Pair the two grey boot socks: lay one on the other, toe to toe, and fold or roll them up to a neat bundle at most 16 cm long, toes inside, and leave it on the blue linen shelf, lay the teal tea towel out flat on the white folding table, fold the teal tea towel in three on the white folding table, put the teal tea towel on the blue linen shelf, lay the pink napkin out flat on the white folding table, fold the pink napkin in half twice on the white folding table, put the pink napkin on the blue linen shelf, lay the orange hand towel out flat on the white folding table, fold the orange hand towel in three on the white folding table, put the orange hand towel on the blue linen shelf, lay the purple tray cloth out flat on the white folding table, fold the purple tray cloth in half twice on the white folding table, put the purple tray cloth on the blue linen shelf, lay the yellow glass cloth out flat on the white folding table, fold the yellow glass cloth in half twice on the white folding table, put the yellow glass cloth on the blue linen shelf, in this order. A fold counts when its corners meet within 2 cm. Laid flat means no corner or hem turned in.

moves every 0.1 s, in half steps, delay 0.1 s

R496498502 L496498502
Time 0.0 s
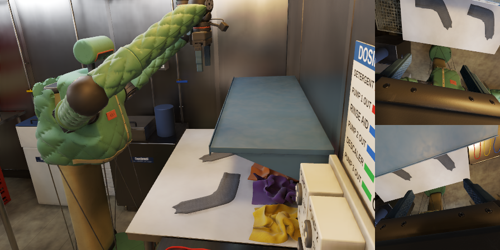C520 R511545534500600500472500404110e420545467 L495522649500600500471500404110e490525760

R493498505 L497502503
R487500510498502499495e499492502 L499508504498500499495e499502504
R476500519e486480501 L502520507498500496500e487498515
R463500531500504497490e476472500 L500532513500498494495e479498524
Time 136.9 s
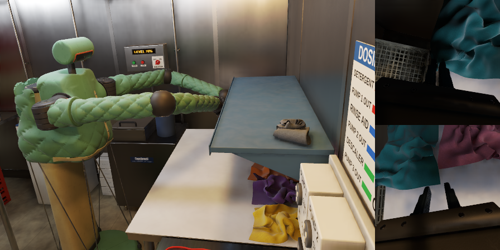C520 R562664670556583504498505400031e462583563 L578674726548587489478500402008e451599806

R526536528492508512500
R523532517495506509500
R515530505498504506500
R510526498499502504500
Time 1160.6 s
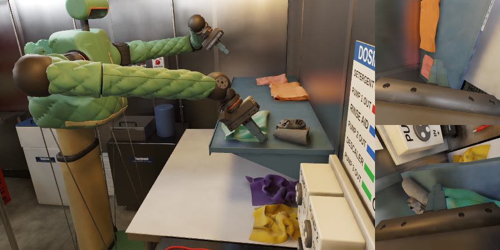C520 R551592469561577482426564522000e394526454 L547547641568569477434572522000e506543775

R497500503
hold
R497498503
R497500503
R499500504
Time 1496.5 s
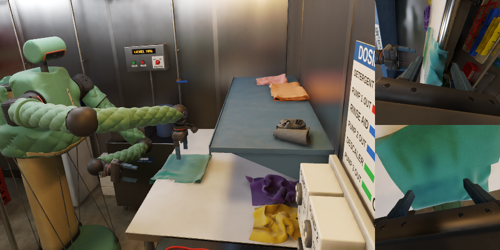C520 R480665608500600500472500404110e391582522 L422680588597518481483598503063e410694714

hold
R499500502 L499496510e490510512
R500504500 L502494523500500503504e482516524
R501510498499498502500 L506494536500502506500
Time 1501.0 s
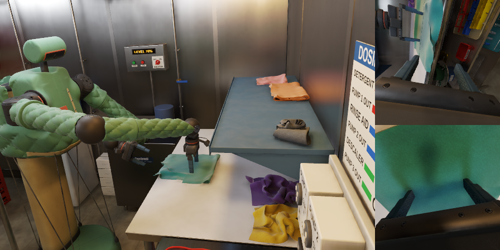C520 R494682601500600500477500403110e396592527 L430677627589540477461592509079e409689757

hold
R499502502
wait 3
R496494502 L502496504502500501500
R492486501500502500500 L507494511502500504500
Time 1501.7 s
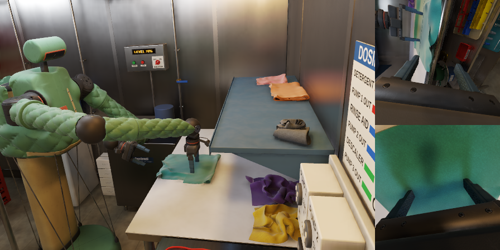C520 R495682601500600500477500403110e396592528 L430677627588540477461591510079e409689757

R487474500503504500500 L510490519502502507500
R484464497504504498500 L509488526502502507500
R482460493505506497500 L512486529503500505500e512478529
R481462492507508498500 L514488527503500505504
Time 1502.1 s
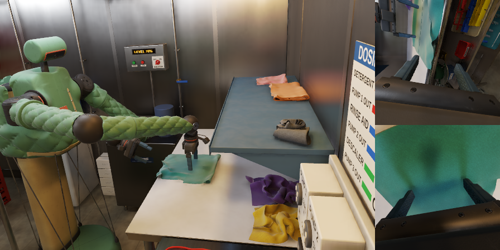C520 R493676600501600502474502403110e394590525 L433676632586545477456589511079e409687761

R478468492508508499500 L512490520502500507500
R475474492508510499500 L508492515502500507500
R469476490508514497500 L507490511502502507500
R462476489510518495497 L507488511
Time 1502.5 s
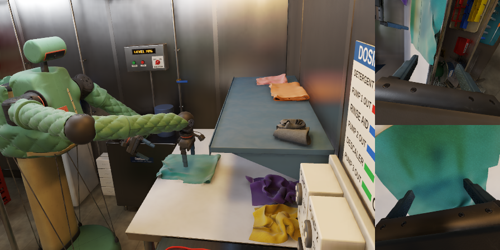C520 R488670599502600508467508406110e389588519 L436674636584550477452587513083e411683766

R459474489512522495507 L505490510502500504500
R461472488512524495505 L503492508502500504503
R461476488512524495500 L505492507500502506500
R457480489512526495500e460502463 L508492509500502506500
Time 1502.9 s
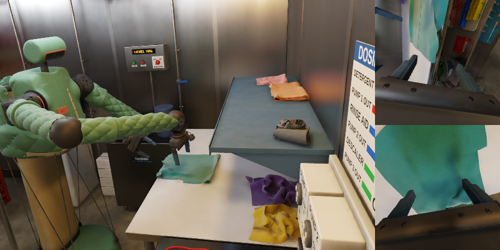C520 R480665596509599515453517414105e380587509 L437672638582553477449585514086e412681768

R454482489512528492500 L507490511503502505500
R457484492511526491497 L503490508502502504503
R457488492511526491500 L505492507502502504500
R456488494511526491500 L506494508502500504500
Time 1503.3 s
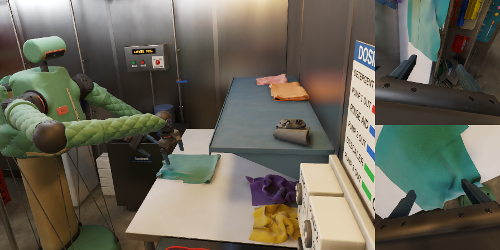C520 R471662594518596521438528427102e369587499 L439671640579556476446583516089e413679771

R458490493511526491500 L506492508502500504500
R461494496509526489497 L508492509502502504500
R464496499509526489507 L509490511502502504500
R465498501508524491500e473510482 L509490511500500503500
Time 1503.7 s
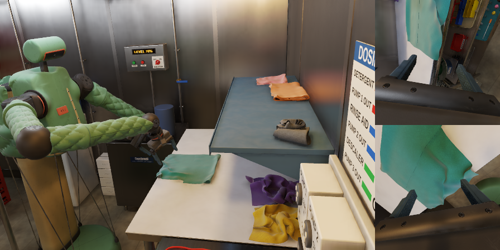C520 R463661592530593523427538443099e359588492 L441670642577559477443581518089e413677772

R463500503506526490500 L511490509500502506500e509490508
R462500504506528487496e476514485 L511490509
R463504503506528487500 L512492510502502504500
R465500504507530485495 L515488510502500504500
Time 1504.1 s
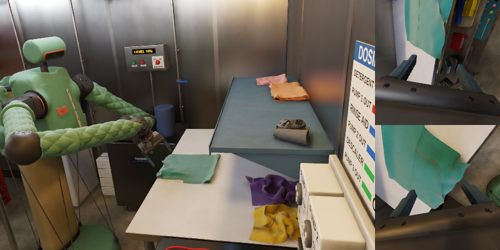C520 R455661592542588520421547461095e351590487 L444668643575562476441579519089e415675774

R462508504505530485500 L513492509502500504500
R465506504505528485500 L513490506502502504500
R466506506505528485500 L515490507
R469508505503526487497e497526500 L513490506500502503500
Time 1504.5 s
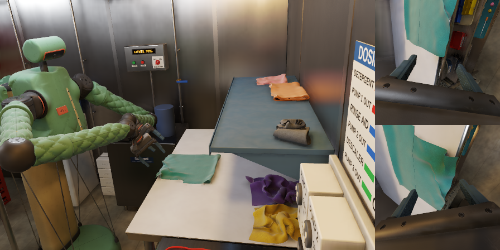C520 R448663592555582513420557481094e346595485 L447667645573565476439576521089e416672776

R472508505500524487500 L512490505500502503500
R475506505499522489500 L510492506500500503500
R478506505501518490500 L509492505500500503500
R482504503501514493500 L506494502
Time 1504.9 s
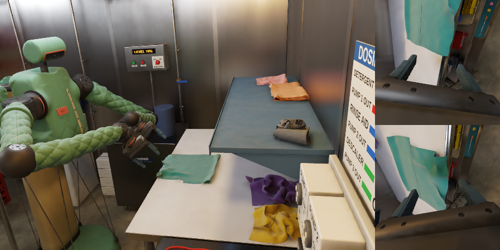C520 R442665593564577504423564495091e344601484 L450665646571566476437575521089e417670777

R485502503500510494500 L503496503502500501500
R490498502498506496500 L502498504
R493498502498504499500
hold
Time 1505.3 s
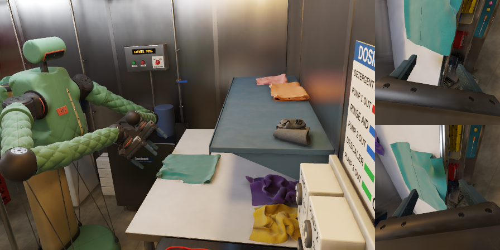C520 R440665593567574499426567500091e344604484 L451665646570567476437574522089e418670777

hold
hold
R502506501 L501506498499502502500
R506518505501502498500 L504518495
R510530506500504497500 L505532491500502500500
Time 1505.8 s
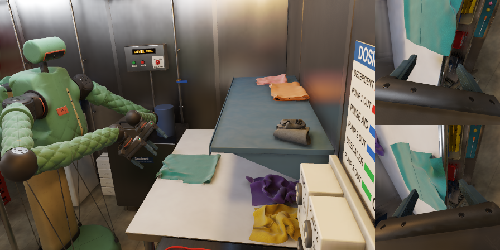C520 R440666593567575499425567500091e345605485 L451666646570567476436574522089e417670778

R515538507500506497500 L508542488500504500500
R516542506501508496500 L512548486500504503500
R517540504500506494500e520530517 L514544486
R519534503500504494500 L513536488500502500500
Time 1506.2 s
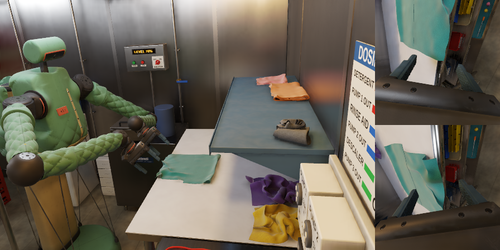C520 R443674594568573496427568504091e348611487 L454675643569568475436573523089e415672778

R520524501500504494500 L513528490500502500500
R521516497500502494500 L516518493
R528506492 L524508494498502499500
R532502490500500494500 L529502491498502496500
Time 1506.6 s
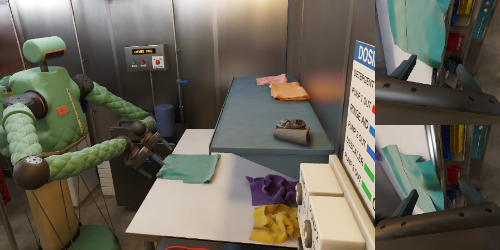C520 R448681594571570494430571506091e350616490 L457682641568569474436573524089e414674777

R533502489e510502506 L530502489497500495500
R525502490500500494500 L523502491497500495500
R515498495500500494494 L515498495498500493495
R506494500 L506492500
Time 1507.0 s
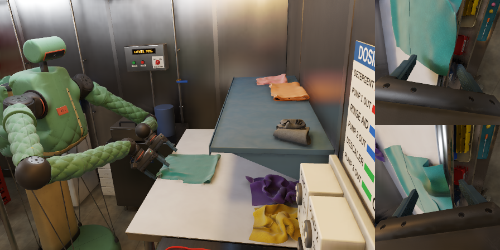C520 R455682592573568494432573505091e351616490 L464683639570566472438575523089e414674776

R497486503500500497481 L496486502498500496483
R492480503500500494500 L492480503498500496500
R496462502498500493486 L492470503498500496487
R497466500498500496500 L492474503498500496500
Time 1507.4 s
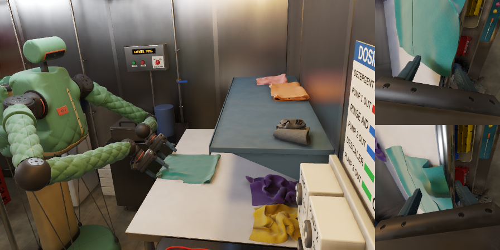C520 R454681592575566494434575506073e350617490 L464681639572563472441577523072e414674776

R497476500500500497490 L496480502498500496490
R493486502 L493488502
R492488503500500500490 L493488502500500500490
R492490503 L492490503
